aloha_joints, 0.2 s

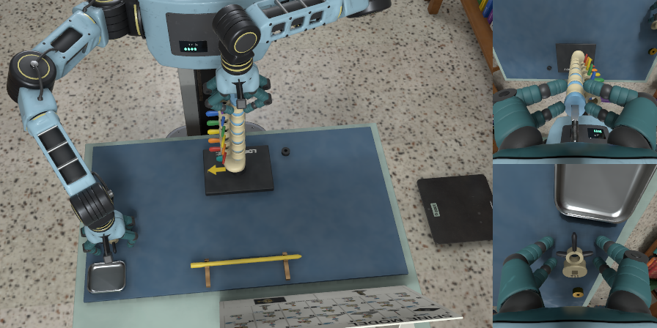R joints 105 36 -120 73 -69 80 -70, 550 -256 27, -10 -2 -99, 18 -98 0, 58, tips 19 -37 131, 19 37 131, -19 37 131, -19 -37 131. L joints 138 22 -103 91 -46 97 -24, 396 49 298, 0 1 -100, 1 -100 -1, 17, tips 18 17 108, 19 -16 107, -19 -21 109, -19 22 109. Torso joints 614. Base. Camera 1106 1 1219, -53 5 -85, 8 100 1
[2.416, 0.383, -1.805, 1.581, -0.803, 1.689, -0.411, 0.16, 0.018, 0.017, 0.108, 0.019, -0.016, 0.107, -0.019, -0.021, 0.109, -0.019, 0.022, 0.109, 1.839, 0.630, -2.098, 1.265, -1.211, 1.392, -1.226, 0.52, 0.019, -0.037, 0.131, 0.019, 0.037, 0.131, -0.019, 0.037, 0.131, -0.019, -0.037, 0.131, 0.614, 0.000, 0.000, 0.000]

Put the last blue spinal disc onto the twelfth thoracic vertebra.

[2.417, 0.384, -1.805, 1.582, -0.803, 1.689, -0.412, 0.17, 0.018, 0.018, 0.108, 0.019, -0.018, 0.108, -0.019, -0.018, 0.108, -0.019, 0.018, 0.108, 1.839, 0.630, -2.098, 1.265, -1.211, 1.392, -1.226, 0.41, 0.019, -0.028, 0.131, 0.019, 0.028, 0.131, -0.019, 0.028, 0.131, -0.019, -0.028, 0.131, 0.614, 0.000, 0.000, 0.000]
